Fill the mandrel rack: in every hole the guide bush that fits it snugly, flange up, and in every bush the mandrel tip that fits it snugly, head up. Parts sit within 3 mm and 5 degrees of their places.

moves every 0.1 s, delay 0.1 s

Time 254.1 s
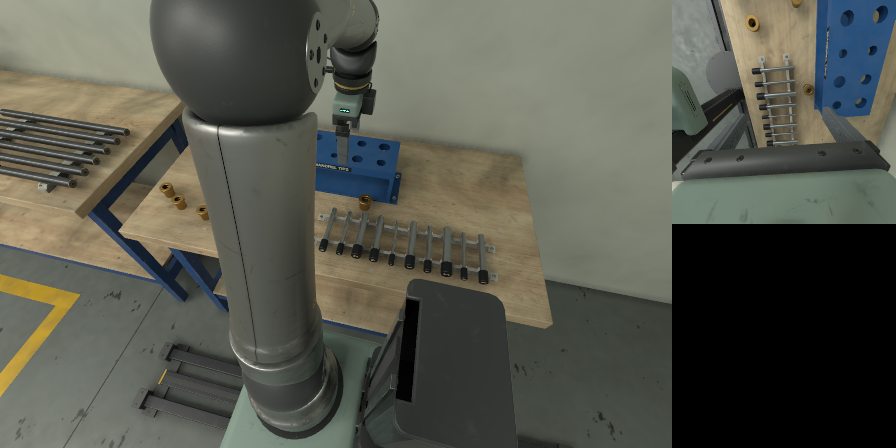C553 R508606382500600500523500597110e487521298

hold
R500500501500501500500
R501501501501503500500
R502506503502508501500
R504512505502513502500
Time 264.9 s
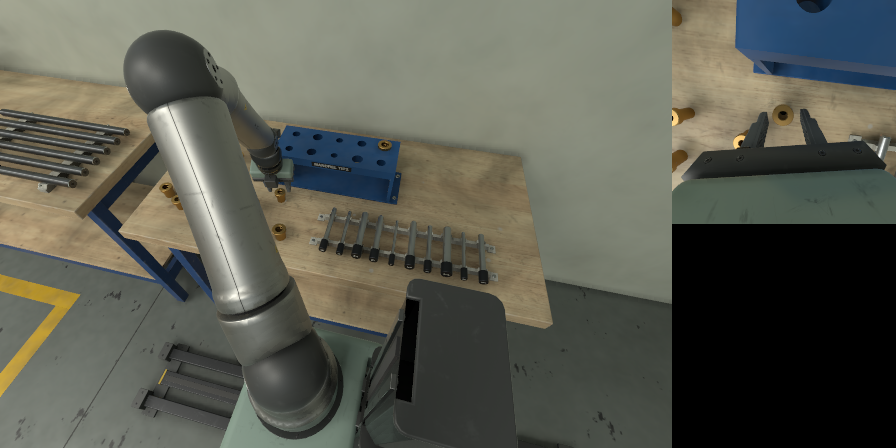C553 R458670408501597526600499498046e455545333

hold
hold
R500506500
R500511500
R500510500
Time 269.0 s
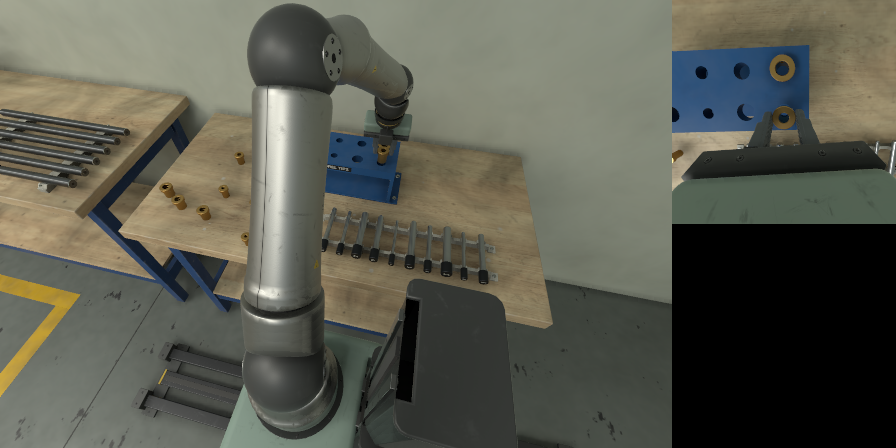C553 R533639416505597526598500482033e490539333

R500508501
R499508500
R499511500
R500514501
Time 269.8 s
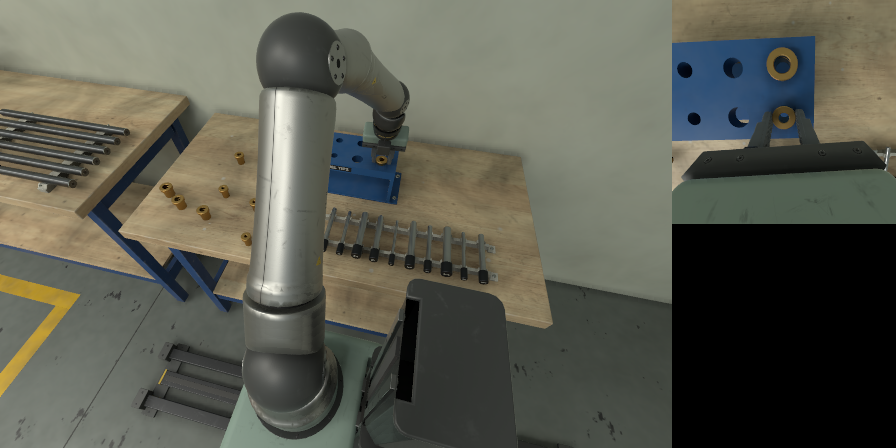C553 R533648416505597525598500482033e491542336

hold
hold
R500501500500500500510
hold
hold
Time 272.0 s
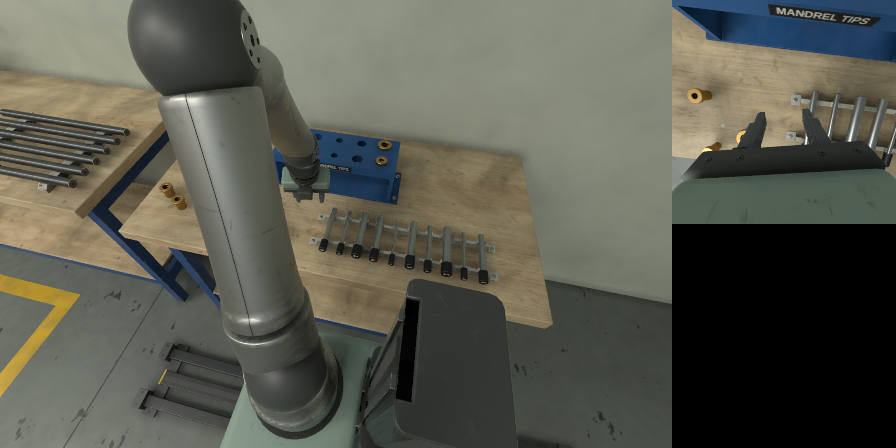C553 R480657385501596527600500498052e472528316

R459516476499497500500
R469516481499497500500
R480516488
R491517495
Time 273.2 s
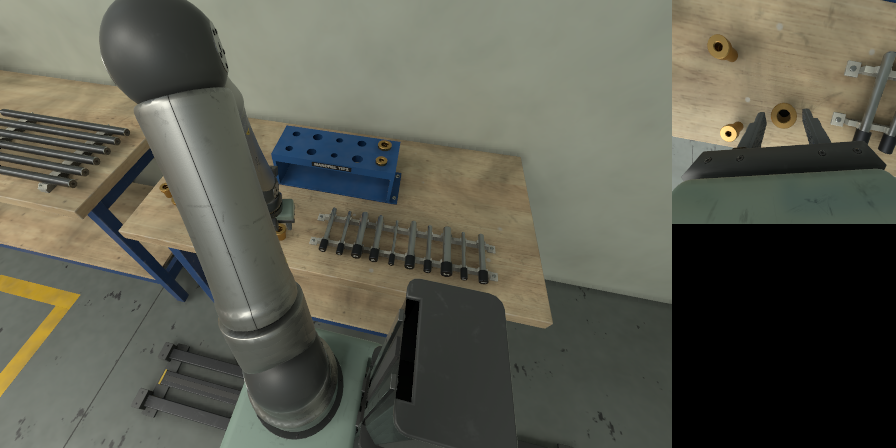C553 R461672373499597526600500504052e463532320

R500505500
hold
hold
R500500500500499500460
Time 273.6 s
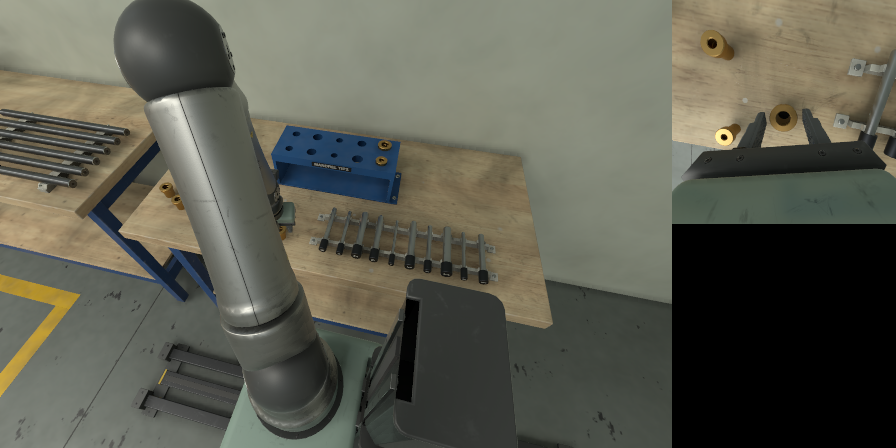C553 R461674373499597526600500504052e464534322

R500500500500499500460
R500500500500500500460
R500500500500501500490
R500499500500500500490
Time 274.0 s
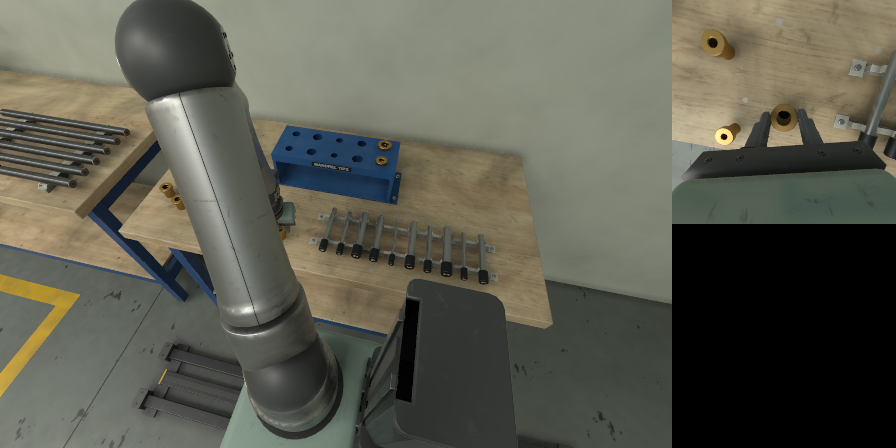C553 R461674373499597526600500505039e464534323

R500493500500500500490
R502486501
R508482506
R516480514500501500500
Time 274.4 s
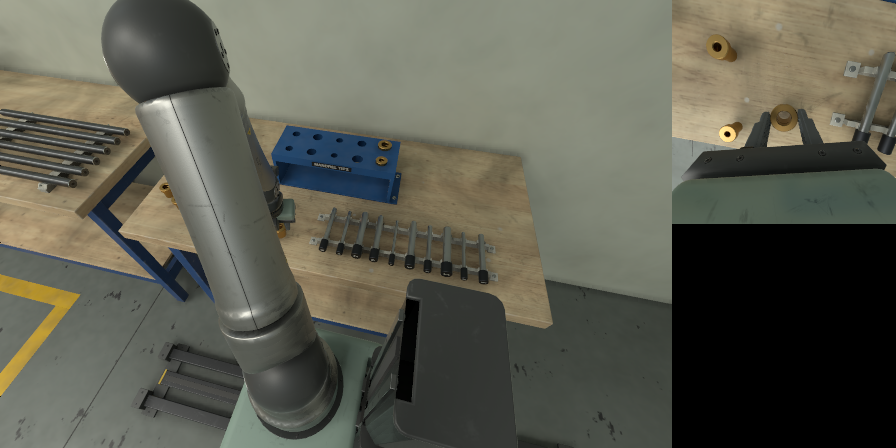C553 R462670374499597526600500504039e464532320

R525476521500502500500
R531473526501502500500
R535471528500502500500
R535471529500503500500
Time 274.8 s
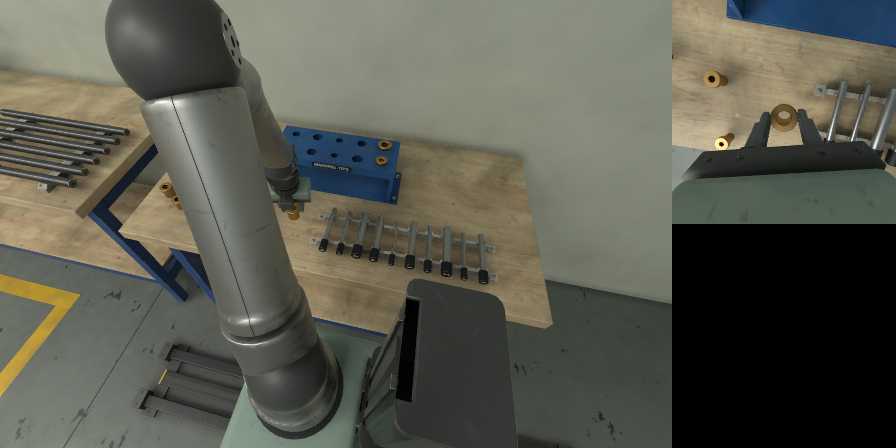C553 R473659383499597526600500502039e468529316

R534472529
R534472528500502500500
R535472528500503500500
R534473529501503500500
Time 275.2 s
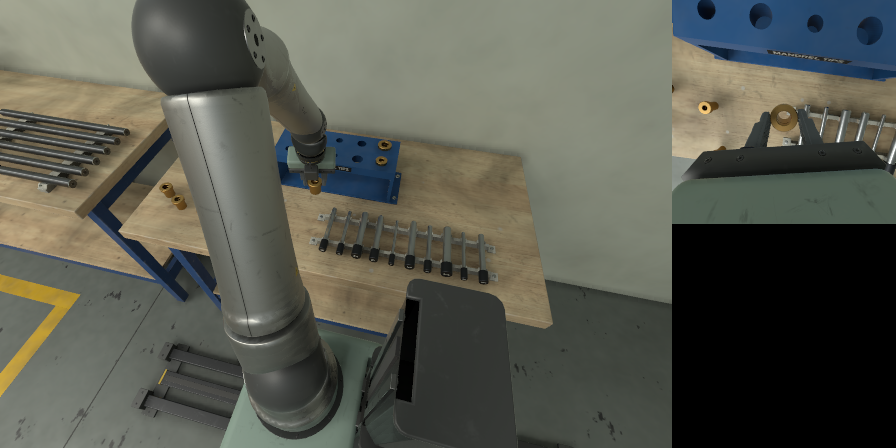C553 R488646396500597526600500498039e473528316

R536476530
R537479531500502500500
R538487532500503500500
R537494531500503500500
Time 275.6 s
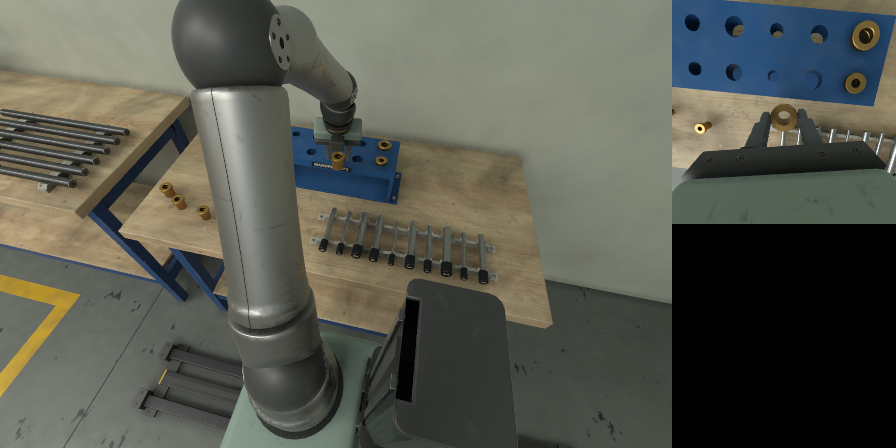C553 R504637410501597526600501495039e478531321

R531499526501502499500
R522502519501502499500
R511507510e502509512
R504511503e499506508
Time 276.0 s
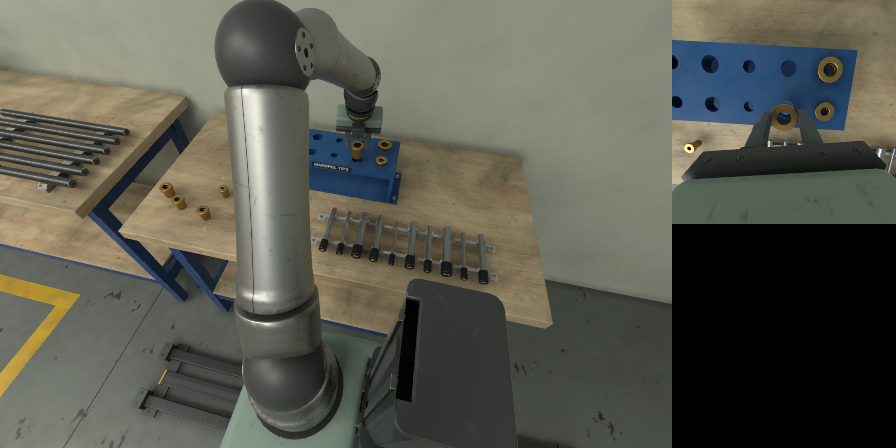C553 R516637420502597526600500491039e483537331

R500507500
R500502499
hold
hold
R500500501
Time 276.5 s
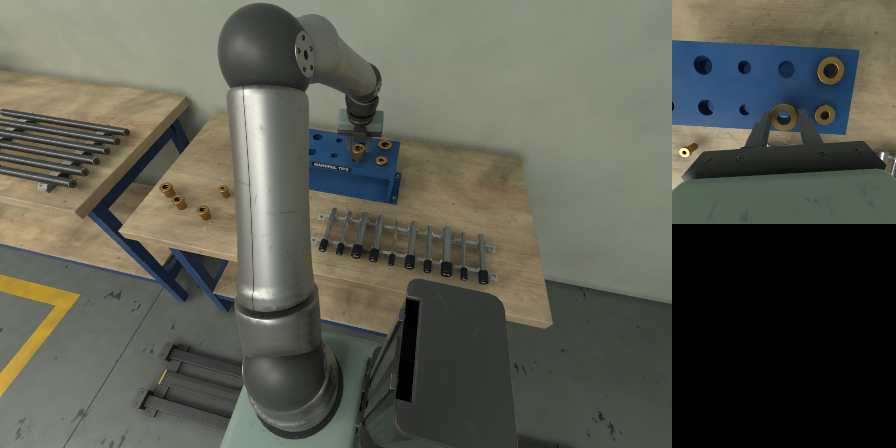C553 R516640420502597526600500491039e482539333

R499502501
R499504501
R500506500
R500511500
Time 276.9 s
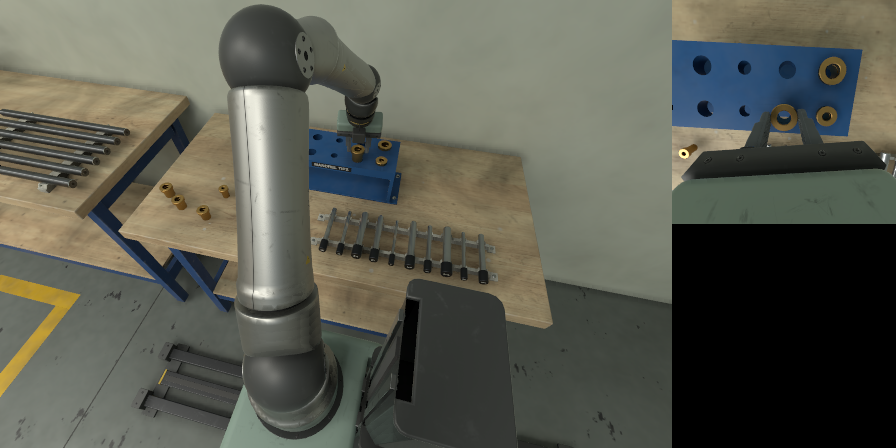C553 R516641420503597526600500491039e482539334

R500515500
R500513500
R500510500
R500506500
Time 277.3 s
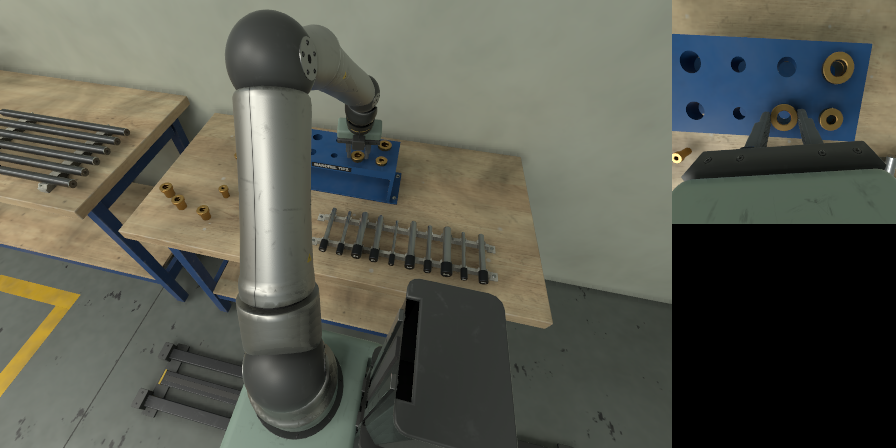C553 R516647420502597526600500491039e483541336

hold
hold
R500501500500500500510
hold
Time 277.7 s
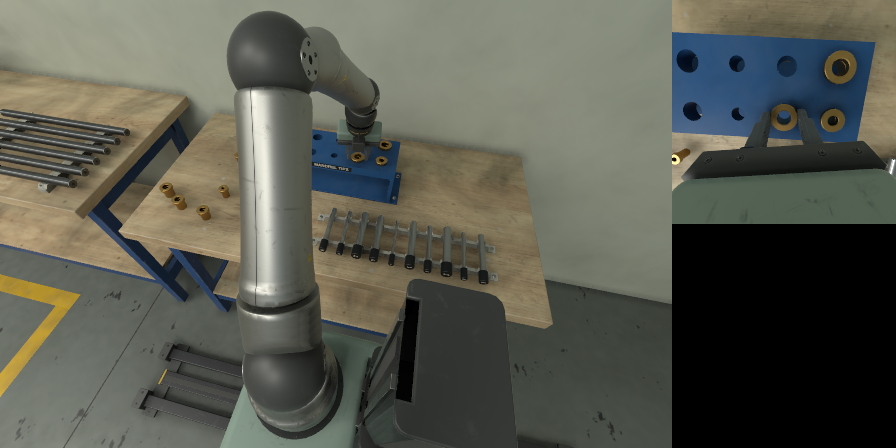C553 R516648420502597526600500491040e483541336

hold
hold
R500496500
R500490500
R494487498500499500500
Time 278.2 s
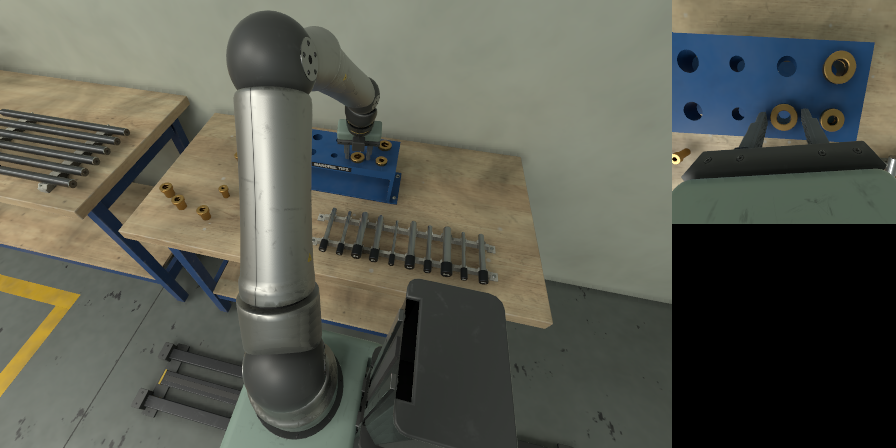C553 R516647420502597526600500491049e483541336

R483490496500498500500
R470494492500496500494
R458498489500495500500
R450501486500494500500
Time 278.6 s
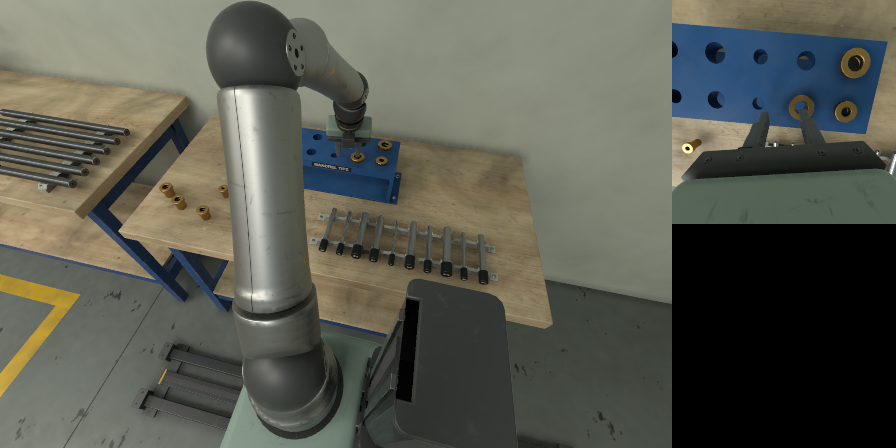C553 R507643418501596526600500495043e480538332

R447505486500493500500
R448509485500493500500
R449511486500494500500
R450515486500494500500
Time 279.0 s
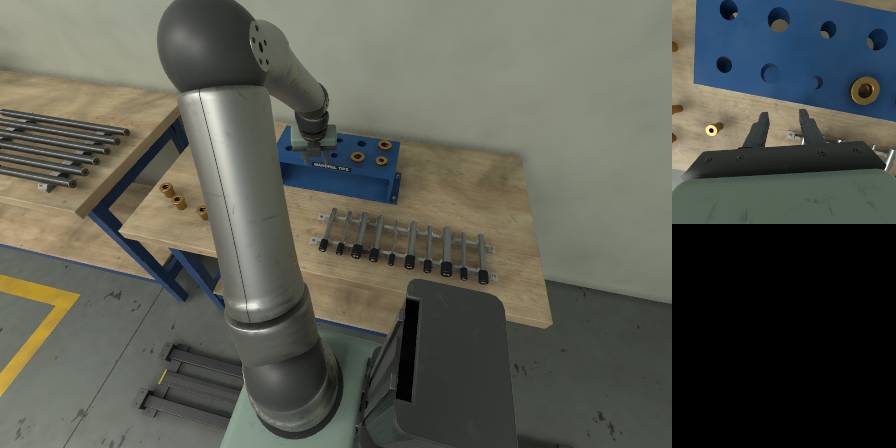C553 R484646411499596527600500505043e472534326

R451518487500494501500
R451521487499493501500
R452522486499494500500
R451522486500494500500
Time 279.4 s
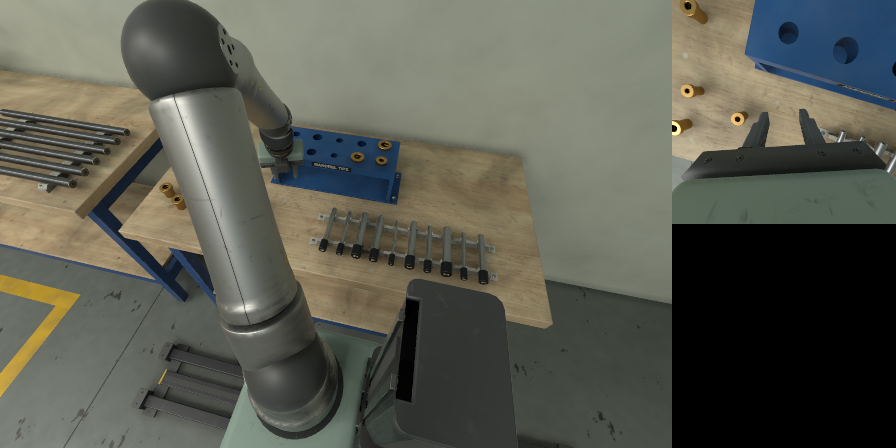C553 R462654405496597526599500515043e464535324

R452521487500494500500
R458521488500494500500
R467519491500496500500
R480517495500498500500
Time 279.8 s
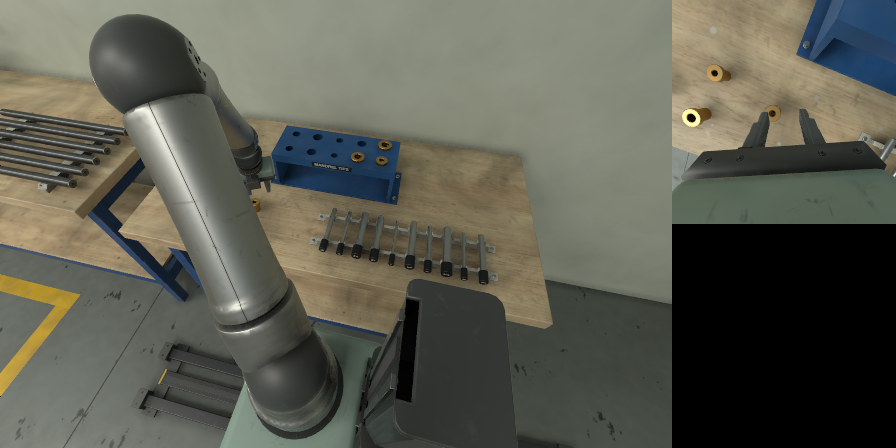C553 R443663399494597525597500523043e455538325

R491517498
R498514499
R501506500
hold
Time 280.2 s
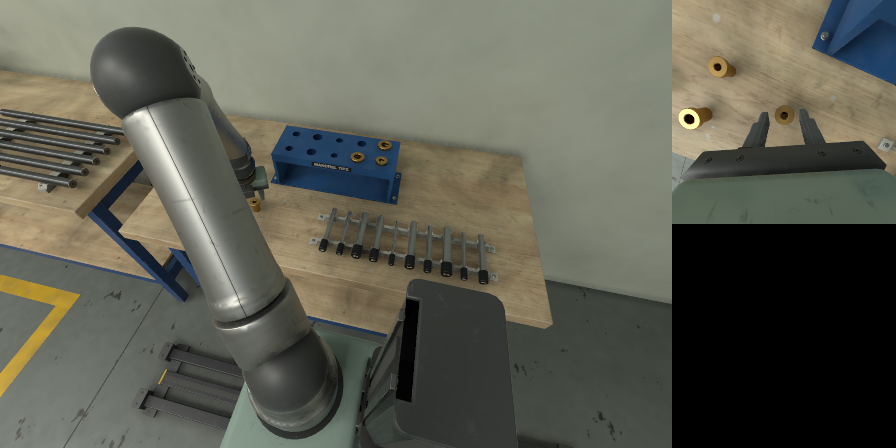C553 R439670398494597525597500524043e451542328

hold
hold
R500506500
R500512500
R500511500
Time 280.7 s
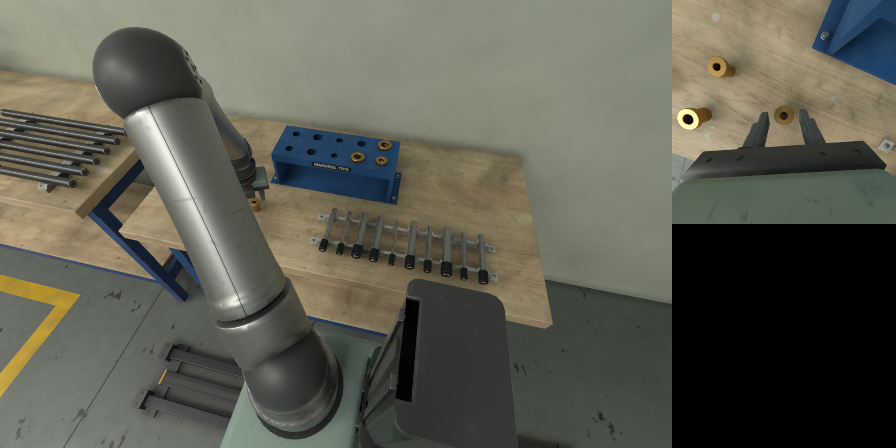C553 R439671399494597525597500524043e451543329

R500505500
hold
hold
R500500500500499500460
